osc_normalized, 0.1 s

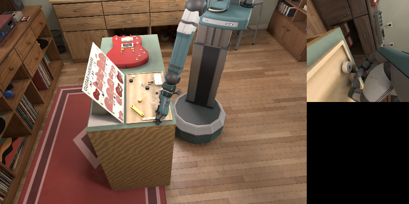R 742 -113 871, 24 -47 -85, 89 45 0, 2, tips 17 34 106, 18 58 108, 6 44 66. Base. Camera 1381 177 1728, -63 -30 -72, -41 91 -2

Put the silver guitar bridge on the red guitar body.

[0.000, 0.000, 0.000, 0.000, 0.000, 0.000, 1.00, 0.000, 0.000, 0.000, 0.000, 0.000, 0.000, 0.000, 0.000, 0.000, 0.000, 0.000, 0.000]
